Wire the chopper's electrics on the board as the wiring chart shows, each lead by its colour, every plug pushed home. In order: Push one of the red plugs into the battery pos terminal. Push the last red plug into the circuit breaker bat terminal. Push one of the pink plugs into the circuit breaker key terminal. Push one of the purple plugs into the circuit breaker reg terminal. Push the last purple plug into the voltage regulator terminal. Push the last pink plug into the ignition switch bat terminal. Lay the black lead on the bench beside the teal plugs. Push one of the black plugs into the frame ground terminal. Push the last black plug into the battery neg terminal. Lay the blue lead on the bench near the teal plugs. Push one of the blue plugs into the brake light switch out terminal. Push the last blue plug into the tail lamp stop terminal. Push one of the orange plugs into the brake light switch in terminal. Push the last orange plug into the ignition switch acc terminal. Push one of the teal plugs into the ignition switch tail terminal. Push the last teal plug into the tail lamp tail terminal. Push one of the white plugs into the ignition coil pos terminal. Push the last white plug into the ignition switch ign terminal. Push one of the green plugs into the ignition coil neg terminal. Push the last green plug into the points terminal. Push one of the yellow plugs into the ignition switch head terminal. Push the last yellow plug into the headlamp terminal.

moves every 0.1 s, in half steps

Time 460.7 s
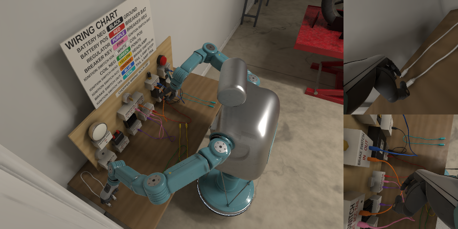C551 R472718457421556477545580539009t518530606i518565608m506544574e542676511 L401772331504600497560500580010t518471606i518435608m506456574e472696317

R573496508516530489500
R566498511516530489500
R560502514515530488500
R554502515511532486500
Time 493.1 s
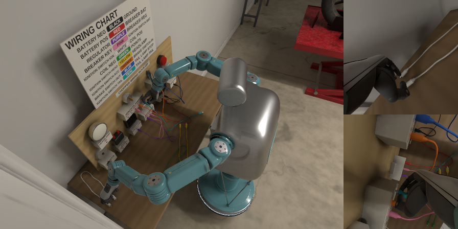C551 R440724456421541455531591528000t514535605i519557609m506545563e533685502 L401772331504600497560500580010t518471606i518435608m506456574e472696317

R500500500500494500500t502504498i501495497
R500498500500488500500t502506497i501493496
R500498500500486500500t501506497
R501498498500484500500
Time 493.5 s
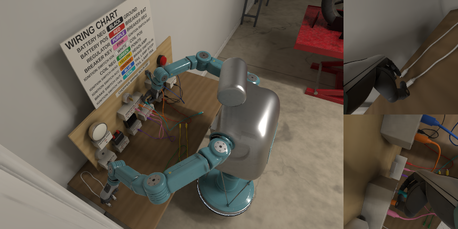C551 R441724455425541448528591531000t514536605i519557609m506545563e533686503 L401772331504600497560500580010t518471606i518435608m506456574e472696317

R501498498500484500500
R500498500500486500500
hold
hold
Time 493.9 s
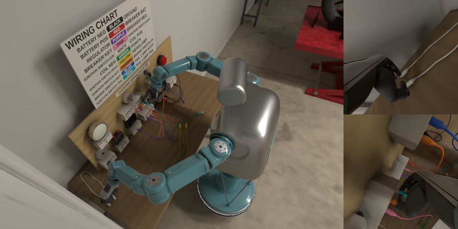C551 R441723455429541443526591533000t514536605i519557609m506545563e533687503 L401772331504600497560500580010t518471606i518435608m506456574e472696317

R497500501
R495500504
R494500506
R493500503
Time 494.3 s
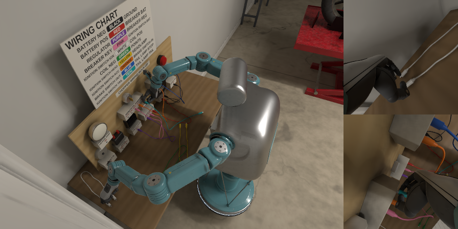C551 R440724456429541443526591533000t514536604i519557609m506545563e533687503 L401772331504600497560500580010t518471606i518435608m506456574e472696317

R494500501500500500500t502506498i501492495
Rt502507497i502490494
Rt502509496i503489493
Rt502510495i502488493
